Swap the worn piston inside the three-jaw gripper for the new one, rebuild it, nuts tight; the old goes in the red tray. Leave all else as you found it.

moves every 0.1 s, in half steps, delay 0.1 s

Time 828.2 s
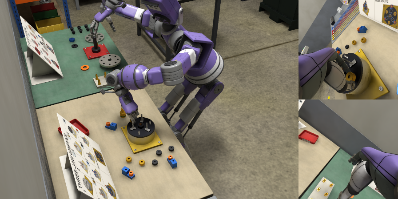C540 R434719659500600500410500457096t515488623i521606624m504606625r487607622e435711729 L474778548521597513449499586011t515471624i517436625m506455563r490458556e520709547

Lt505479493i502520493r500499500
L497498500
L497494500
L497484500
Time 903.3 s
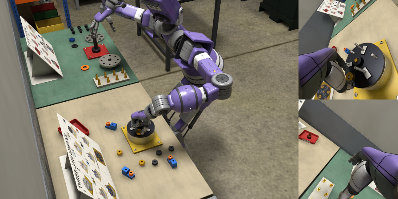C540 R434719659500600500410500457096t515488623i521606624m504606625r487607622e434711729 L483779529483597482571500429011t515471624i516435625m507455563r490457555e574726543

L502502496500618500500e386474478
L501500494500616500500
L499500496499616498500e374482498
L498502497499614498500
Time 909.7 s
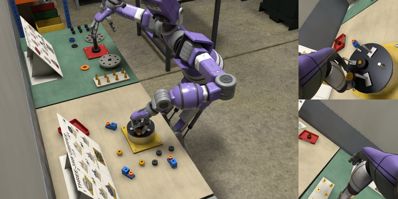C540 R434719659500600500410500457096t515488623i521606624m504606625r487607622e435711730 L483779528489597476591500458011t516471624i518435626m507455562r490457555e580729546

L504502499503602498500
L504502499503608498500e409468475
L503502498502614499500
Re501498502 L503502498500616500500e381472484
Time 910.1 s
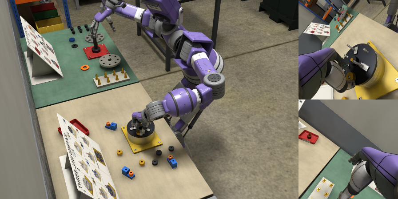C540 R434719659500600500410500457096t515488623i521606624m504606625r487607622e435711730 L483779528477597490539500408011t516471624i518435626m507455562r490457555e567724541

L502502496499616498500
L501500494499616498500
L499500496500610497500t505476491e386492511
L500500497500576497500
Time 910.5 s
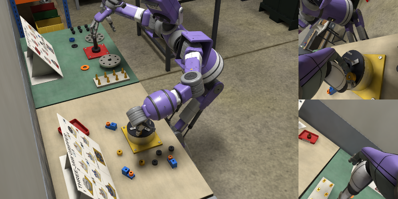C540 R434719659500600500410500457096t515488623i521606624m504606625r487607622e435710730 L482779528476597511459500409011t517471624i518436626m507455562r490457555e543720540

L500500497498532497500
hold
hold
L502500499500496500500t503480494i501521493
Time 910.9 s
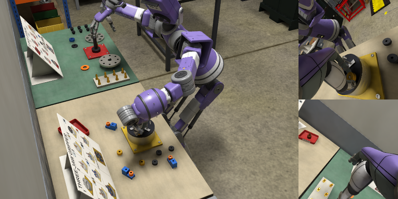C540 R434719659500600500410500457096t515488623i521606624m504606625r487607622e435711730 L482779529481597516439500421011t518471624i518436626m507455562r490457555e533720541

L503498500500492500500t501492498i499508498
L503496500498480501500t500501500i500499500
L503494500498466501500t501501500
L501494502500436500500t501501500i501498500
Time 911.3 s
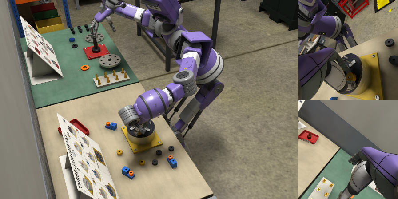C540 R434719659500600500410500457096t515488623i521606624m504606625r487607622e435711730 L483779528479597513446500416014t517473624i517434626m507455562r490457555e535720541

Re500500500 L502494503500408500500t501501500i501498500e592500494
L501496504500394500500t500504500i501495500m500500501r500500501
L501498507501390502500t499504500i499495500m500501505r500501505
L499500506501388502500t498503500i498497500m500502507r500501506
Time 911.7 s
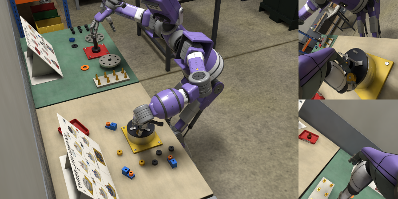C540 R434719659500600500410500457096t515488623i521606624m504606625r487607622e435711730 L483778529476597498506499400018t518476625i518430626m507455563r490457556e551720539

L499498506500390503500t498501500m500502507r500501505
L497498505500392503500i498501499m499500506r500501505
L495496507500396503500t499500500m499500505r500501504
L494496505500402503500r500501504
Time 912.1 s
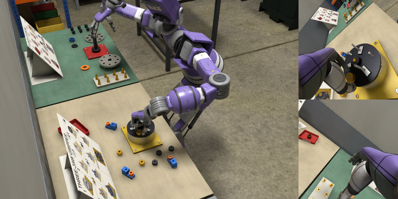C540 R434719659500600500410500457096t515488623i521606624m504606625r487607622e435711730 L483778529485597481574499433020t516477625i516429625m506457572r490459563e573726543

L494496502500410503500m500500502
L494500502500414503500
L494498502500414503500
L493498501500412503500
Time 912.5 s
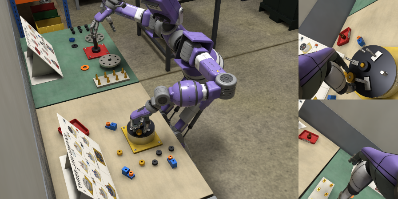C540 R434719659500600500410500457096t515488623i521606624m504606625r487607622e435711730 L483778529499597476600499490020t515477625i515429625m506457574r490460566e580728546

L493502501498406501500
L493510501498400501500
Re502500499 L494508499498426501500e444480480
L497504500498464501500
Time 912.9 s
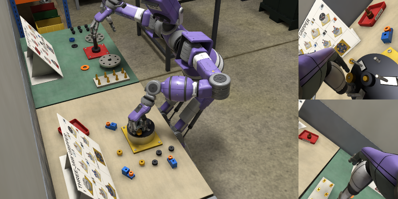C540 R434719659500600500410500457096t515488623i521606624m504606625r487607622e435711730 L482779529513597479585500553019t515477624i515429625m506457574r490460566e573726543

hold
hold
L500500500
hold
Lt500496500i500503500
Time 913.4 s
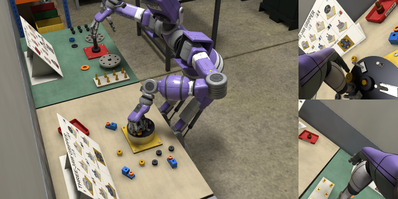C540 R434719659500600500410500457096t515488623i521606624m504606625r487607622e435711730 L482779529514597480580500560019t515477624i515429625m506457574r490460566e569724542

L500500500500504500500t500495500i500504500
L500500500500506500500t500495500
L502500499500506500500t500495500i500504500
L502500499500508500500t500501500i500504500
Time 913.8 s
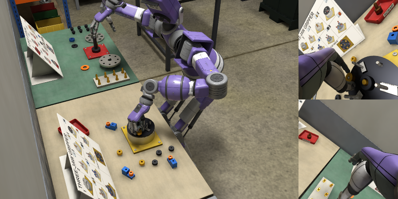C540 R434719659500600500410500457096t515488623i521606624m504606625r487607622e435711730 L482779529514597479582501558014t515473625i515432625m506457574r490460566e570725542

L502500499500514500500i500504500
L503502500502528499500t500496499i500502500
L504502502502556499500t500486497i501510497m500500498r500500498
L506502501500578500500t502477493i503519493m500500497r500500497e549522517
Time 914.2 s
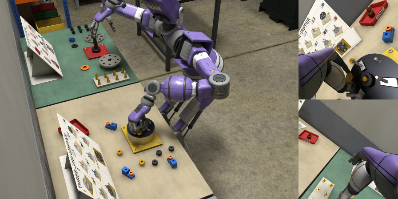C540 R434719659500600500410500457096t515488623i521606624m504606625r487607622e435711730 L482779529511597478590500544013t516473625i515434626m506457574r490460566e573726543

L504500499500574503500t502475492i504523491m500500497
L503498498501558502500m500500497r500500497
L502498499500546500500t501477492i503523491m500500497r500500497
L502498499500544500500m500500497
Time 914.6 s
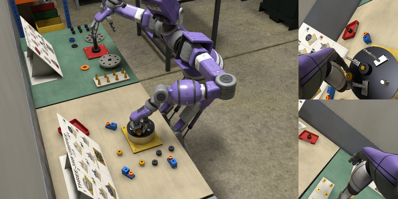C540 R434719659500600500410500457096t515488623i521606624m504606625r487607622e435711729 L483779529500597475600500498010t516470624i517435625m506457570r490460562e580729546

L502500499500546500500m500500497r500500497
L500500497501546502500
L500498497501546502500t500477492m500500497r500499497
L500498497500546500500
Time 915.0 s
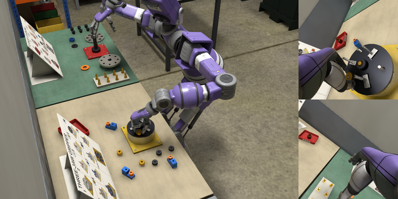C540 R434719659500600500410500457096t515488623i521606624m504606625r487607622e435711729 L483779529492597477594500467010t517470624i515435625m506457567r490460559e580729546

L499500498500546500500m500500497r500499498
L499498498500546500500
L499498498500544500500
L499498498500546500500t499477492m500499499r500499499
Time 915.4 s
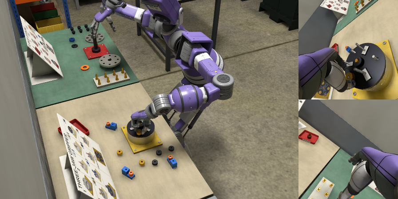C540 R434719659500600500410500457096t515488623i521606624m504606625r487607622e435711729 L483779529485597481579500439010t517470624i515435625m506457564r490458557e577728544

L499498498500546500500e466484489
L499498498500544500500
L499498498500546500500
Re502502499 L499500498500546500500e456484489
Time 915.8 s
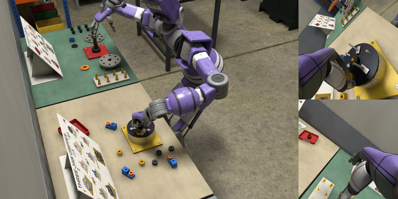C540 R434719659500600500410500457096t515488623i521606624m504606625r487607622e435710730 L483779529479597486556500417010t518470624i515435625m506456563r490457556e571725542

L499498498500546500500t497477492m500499500r500499500
L499498498500544500500
L500498500500534497500
L498498501500524497500
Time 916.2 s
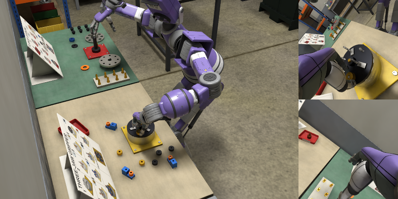C540 R434719659500600500410500457096t515488623i521606624m504606625r487607622e435711730 L483779528475597493528500404010t518470624i515435625m506455563r490457556e563723540

L501498502500518500500
L500500500500494500500t495477491i504524491
L500500500500486500500
hold
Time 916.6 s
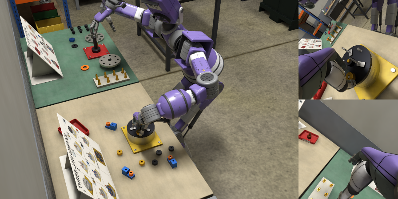C540 R434719659500600500410500457096t515488623i521606624m504606625r487607622e435711730 L483779528476597494526500403010t518470624i515435625m506455563r490456556e560722540

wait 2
Lt497488497i502512497
L498498501t500500501i500501500
L498496501t500501500i500499500
L498494501t500501500i500499500
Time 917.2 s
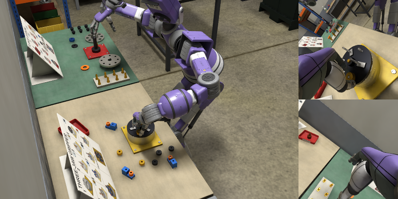C540 R434719659500600500410500457096t515488623i521606624m504606625r487607622e435711730 L483779528476597494527500404012t517471625i515434625m506455563r490456556e561723540

L500478500t499501499i500498500
L501458502t500502500i500497500
L502444499500492500500t499505500i500496500m500501504r500502504
L502446493500478500500m500502507r500503506
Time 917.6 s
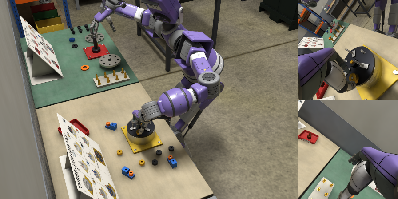C540 R434719659500600500410500457096t515488623i521606624m504606625r487607622e435711730 L483774529475597493526500404015t517473624i515432625m506455563r490456556e561722540

L505458473500442500500t498503500m500502507r500503507
L504474453500408500500m500500506r500501505
L504486443502386499500m500500505r500500504
L501492446500382500500m500500502
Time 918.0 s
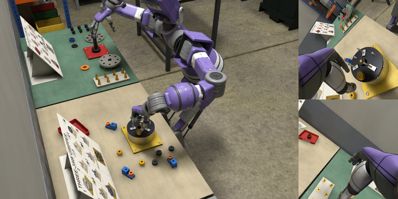C540 R434719659500600500410500457096t515488623i521606624m504606625r487607622e435711730 L484766523480597485560500420020t515477625i515429625m506457571r490460563e569723542

L499496450500382500500m500500502
L499498453498388501500r500500501
L499504453498390501500
L499510453498390501500
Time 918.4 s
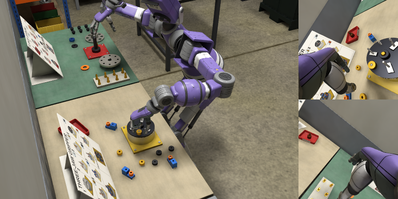C540 R434719659500600500410500457096t515488623i521606624m504606625r487607622e435711730 L484765512498597476599499490020t515478625i515428625m506457574r490460566e577725545

L497516454498386501500
Re502500499 L497522454497384500500e437476481
Re501500502 L499532457497384500500e418470480
L499538460497384500500e402470483
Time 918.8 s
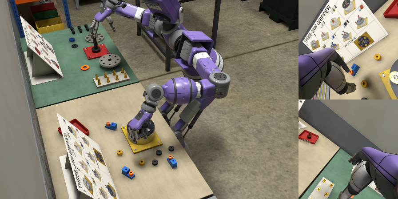C540 R434719659500600500410500457096t515488623i521606624m504606625r487607622e435711730 L485768503516597483577499564020t515478625i515428625m506457574r490460566e570723542

L502552468499384498500e385482486
L501560476498384497500e378492494
L502564486498410497500e399502501
L501556494498444497500e432510505
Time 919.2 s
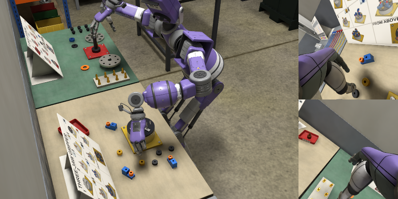C540 R434719659500600500410500457096t515488623i521606624m504606625r487607622e435710730 L485778497524597500505499600020t515478625i515428625m506457574r490460566e549719539

L503536500499474498500e466512502
hold
L501504502500498500500
L500500500
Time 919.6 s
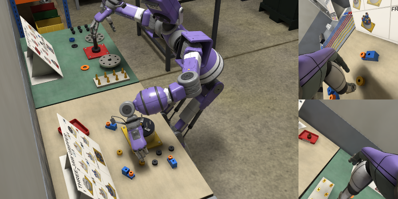C540 R434719659500600500410500457096t515488623i521606624m504606625r487607622e435711730 L486785496524597505479500598020t515478625i515428625m506457574r490460566e540721540

Lt500501500i500499500
L500512500t500505500i500495500
L498528501
L498542501i500497500
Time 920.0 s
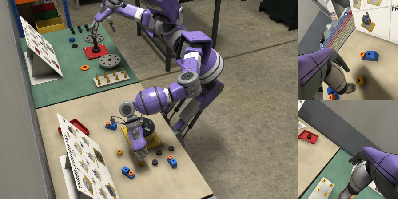C540 R434719659500600500410500457096t515488623i521606624m504606625r487607622e435711730 L486786496524597505479500598022t515479625i515427625m506457574r490460566e540721540

L498546501
L500540503
L500528503
L501516502
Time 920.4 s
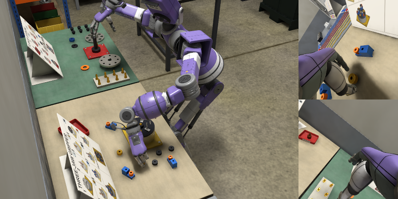C540 R434719659500600500410500457096t515488623i521606624m504606625r487607622e435711730 L485795497524597505479500598027t515482625i515424625m506457574r490460566e538724540

L500506500
hold
hold
Lt500497500i500502500
Lt500494500i500505500
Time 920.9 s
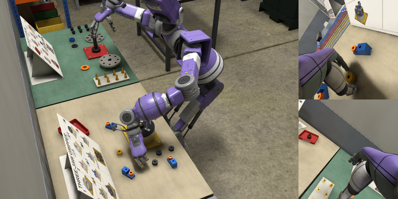C540 R434719659500600500410500457096t515488623i521606624m504606625r487607622e435711730 L485797497524597505479500598027t515482625i515424625m506457574r490460566e537725540

Lt500494500i500505500
Lt500495500i500505500
Lt500495500i500505500
Lt500496500i500505500
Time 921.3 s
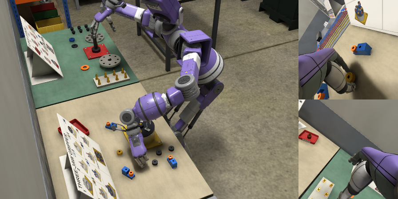C540 R434719659500600500410500457096t515488623i521606624m504606625r487607622e435711730 L485797497524597505479500598018t515476625i515429626m506457574r490460566e537725540

Lt500495500i500506500
Lt500495500i500506500
Lt500499500i500502500
Lt500494498i501507498m500500499r500500499
Lt501487496i502513496m500500497r500500497
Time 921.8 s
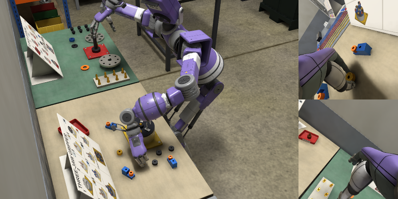C540 R434719659500600500410500457096t515488623i521606624m504606625r487607622e435711730 L485797497524597505479500598012t515472625i515434626m506457574r490460566e537725540

Lt502482494i503518494
Li502516495m500500497r500500497
Lt501482495i502517495m500500497r500500497
L500488500t501483495m500500497
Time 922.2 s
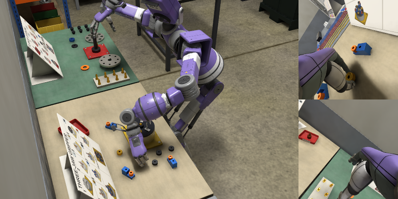C540 R434719659500600500410500457096t515488623i521606624m504606625r487607622e435711730 L485797497524597505479500598010t515471624i515435625m507456571r490460563e537725540

L501474502m500500497r500500497
L501456502500496500500
L501440504500490500500i503518494m500500497r500499497
L503416510502482499500e501466502
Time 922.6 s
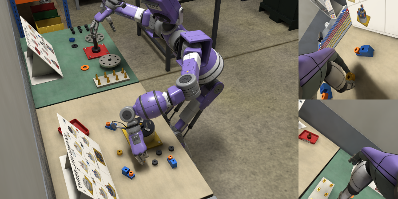C540 R434719659500600500410500457096t515488623i521606624m504606625r487607622e435711730 L486792497524597505478500598010t515471624i515435626m507456567r490459560e539724540

L506394521502474499500m500500497r500499498e498460504
L510394545500468500500e501458504
L514410570500466500500m500499498r500499498
L519432592502464499500e504464505
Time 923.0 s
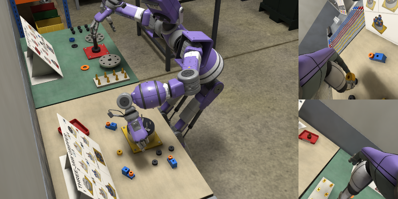C540 R434719659500600500410500457096t515488623i521606624m504606625r487607622e435711730 L487773502522597509462500592010t515471624i515435625m507456564r490458557e539717540

L519462605502464499500e499452508
L522480615500464497500e498436514
L524494618500466497500e498444514
L527502619503468498500e497458512
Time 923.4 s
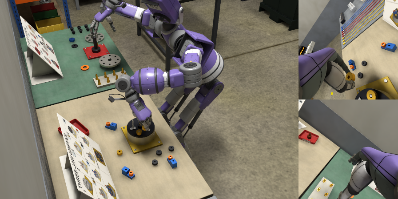C540 R434719659500600500410500457096t515488623i521606624m504606625r487607622e435710730 L490763523519597514441500580011t515471624i515435625m507455563r490458556e540707542

L524512611503472498500e493476508
L516528579503480498500e490494503
L508548539
L504550512502496499500
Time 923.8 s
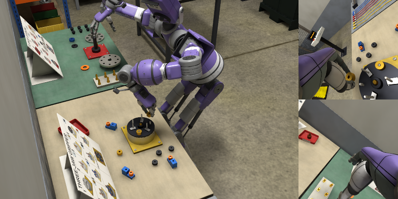C540 R434719659500600500410500457096t515488623i521606624m504606625r487607622e435710730 L495765544516597517427500568011t515471624i515435625m507455563r490458556e540701544

L501540502
L500520500
hold
hold
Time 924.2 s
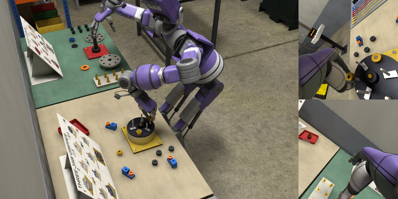C540 R434719659500600500410500457096t515488623i521606624m504606625r487607622e435710730 L495773546517597518426501567011t515471624i515435625m507455563r490458556e538704543

L500500500
L502502499
L502506499
L502510499
L499510498
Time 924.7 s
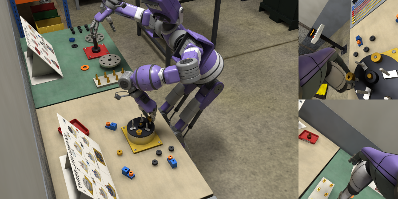C540 R434719659500600500410500457096t515488623i521606624m504606625r487607622e435710730 L495774545517597518426500567011t515471624i515435625m507455563r490458556e538705543

L499510498
L500510500
L500510500
L500510500
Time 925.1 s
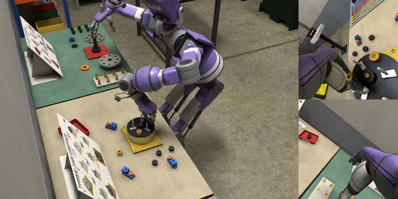C540 R434719659500600500410500457096t515488623i521606624m504606625r487607622e435710730 L495777545517597518426500567011t515471624i515435625m507455563r490458556e537706543

L500510500
L500510500
hold
L502502499
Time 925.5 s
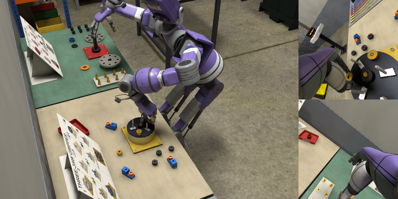C540 R434719659500600500410500457096t515488623i521606624m504606625r487607622e435710730 L495779545517597518426500567011t515471624i515435625m507455563r490458556e537706543

L500500500
hold
L500500500
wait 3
L500500500500512500500t501480494i503519494r500499500
L500502500500532500500t501479493i503521493
L500502503501566502500i504521493e523512494
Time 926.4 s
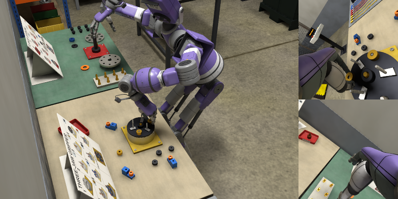C540 R434719659500600500410500457096t515488623i521606624m504606625r487607622e435710730 L495778545517597517427500569011t515471624i515435625m507455563r490457555e537707543

L498502504501596502500t502478493
L499502506500614500500e566538487
L499502506500616500500e583552489
L501502504500616500500
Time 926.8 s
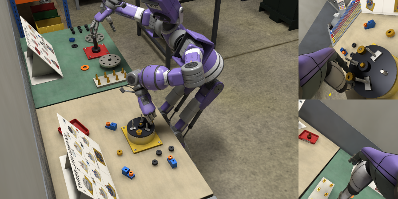C540 R434719659500600500410500457096t515488623i521606624m504606625r487607622e435710730 L495778546524597505479500598011t515471624i516435626m507455563r490457556e545710541

L502504506501614502500e623564505
L504504505501616502500
L505502503500614500500
L505502503500612500500
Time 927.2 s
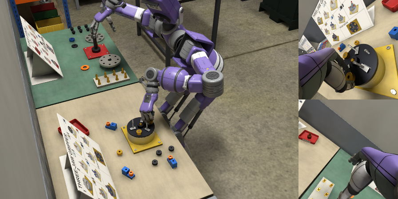C540 R434719659500600500410500457096t515488623i521606624m504606625r487607622e435711730 L495779546520597486558500582011t515471624i516435626m507455563r490457556e569723542

L505504503503612500500e613540556
L507504502503604500500e585504547
L507504499501596502500e556478532
L504504499503590500500
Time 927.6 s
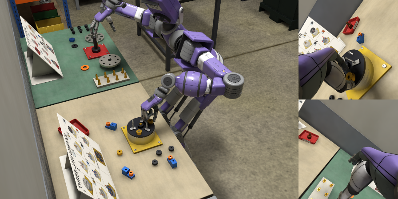C540 R434719659500600500410500457096t515488623i521606624m504606625r487607622e435710730 L496779546505597475599499517010t515470624i516435626m507455563r490457556e591731552

L506504498503588500500
L505504496503588500500
L505504496503592500500
L503504495502598499500t503480493i502522492
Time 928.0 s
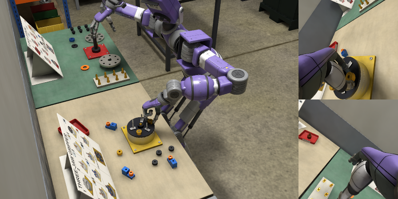C540 R434719659500600500410500457096t515488623i521606624m504606625r487607622e435710730 L496779546489597477589499455010t515470624i516435626m507455563r490457556e594728554

L502504496502606499500
L501504494503614498500
L501502494503614498500
L501502494502616499500
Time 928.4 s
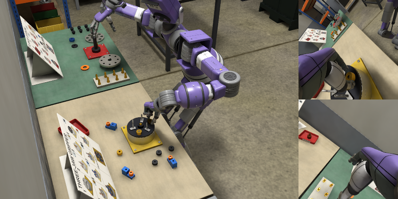C540 R434719659500600500410500457096t515488623i521606624m504606625r487607622e435710730 L496779546476597490536499407010t516470624i515435626m507455563r490457556e582727547

L499502496500618497500e390486467
L499504496500616497500
L498502497500592497500e414482484
L499502498500546497500
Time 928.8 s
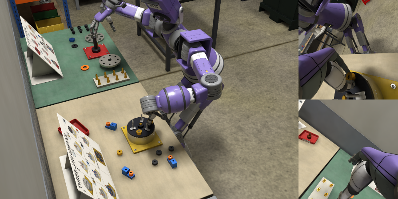C540 R434719659500600500410500457096t515488623i521606624m504606625r487607622e435710730 L496779545477597511455499410011t516471624i515435625m507455563r490457556e561724540

hold
hold
hold
L500502500499496498500t501489497i502511497
